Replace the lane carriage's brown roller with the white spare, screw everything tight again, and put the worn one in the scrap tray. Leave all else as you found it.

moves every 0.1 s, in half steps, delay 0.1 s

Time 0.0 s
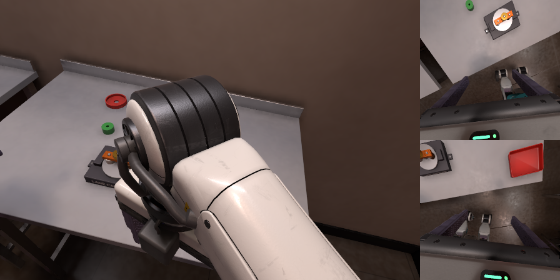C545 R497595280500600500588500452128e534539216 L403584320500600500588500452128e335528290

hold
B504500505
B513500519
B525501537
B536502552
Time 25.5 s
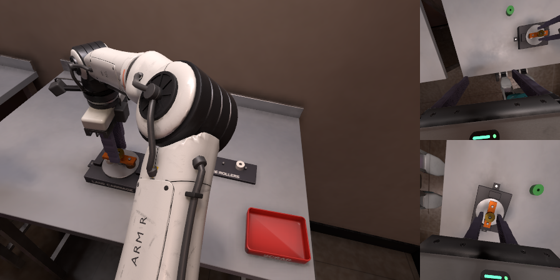C545 R449628355500600500516500599039e496541300 L379584339500600500598500481128e324528290

R500500500500468500500
R500500500500416500500
R500500500500394500500
R500500500500390500500
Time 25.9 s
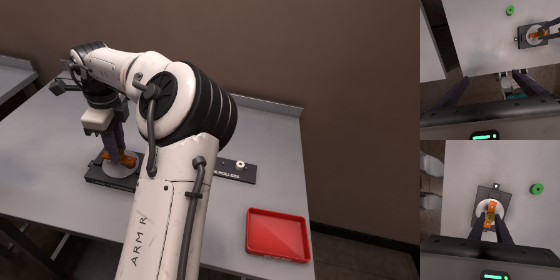C545 R449628355500600500498500600029e497542300 L379584339500600500598500481128e324528290

R500500500500390500500
R500500500500390500500
R500500500500390500500
R500500500500390500500
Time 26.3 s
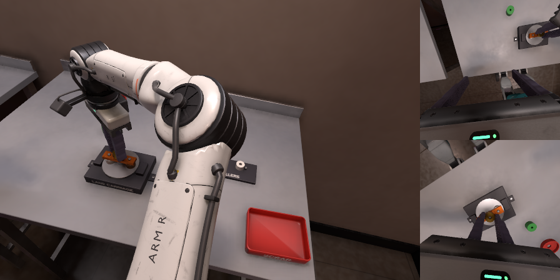C545 R449628355500600500425500566029e501547302 L379584339500600500598500481128e324528290

R500500500500390500500e507516506
R500500500500390500500
R500500500499390498500
R500500500499390498500
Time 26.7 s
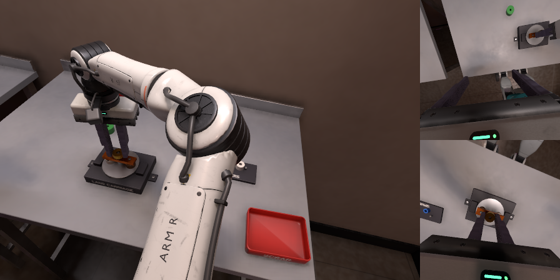C545 R449628355500600500401500488029e503551303 L379584339500600500598500481128e324528290

R498500501500390500500
R498500501500390500500
R498500501500390500500
R498500501500390500500e503510503
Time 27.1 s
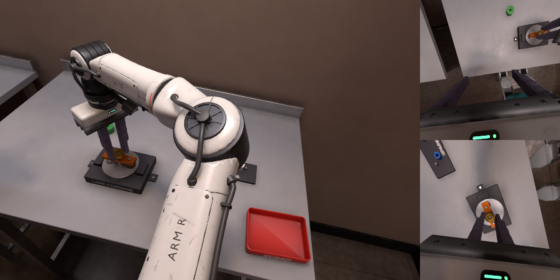C545 R449628355500600500442500418029e505555305 L379584339500600500598500481128e324528290

R498500501500390500500
R498500501500390500500
R498500501500390500500
R497500499500390500500
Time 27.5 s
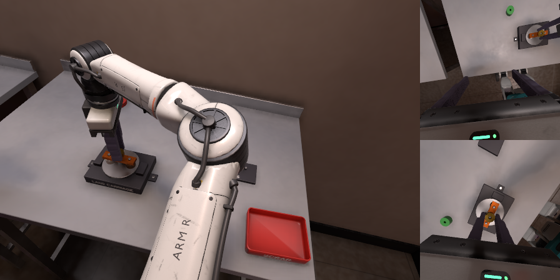C545 R449628355500600500521500402029e506558306 L379584339500600500598500481128e324528290

R497500499500390500500
R499500498498390501500
R499500498498390501500e501506502
R499500498500390500500
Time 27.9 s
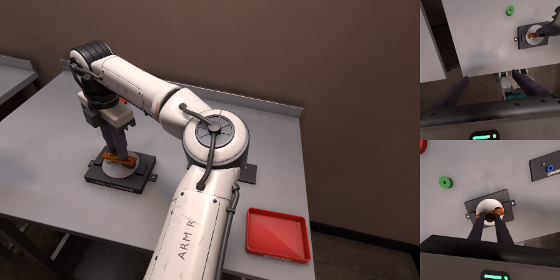C545 R449628355500600500587500450029e507561306 L379584339500600500598500481128e324528290

R499500498500390500500
R499500498499396498510
R499500498499428498500
R499500498500464500500
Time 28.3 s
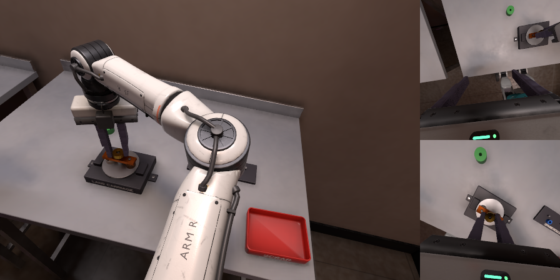C545 R449628355500600500596500529029e507563307 L379584339500600500598500481128e324528290

R499500498500486500500
hold
hold
hold
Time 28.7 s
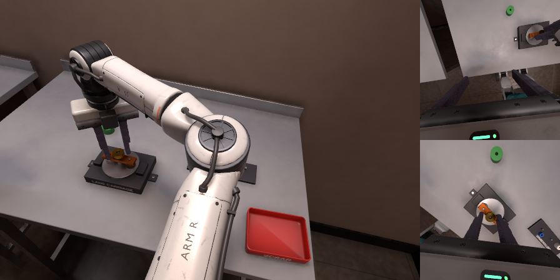C545 R449628355500600500589500545039e507564307 L379584339500600500598500481128e324528290

hold
R500500500500548500500
R500500500500594500500
R500500500500608500500
R501500502500610500500e497484497
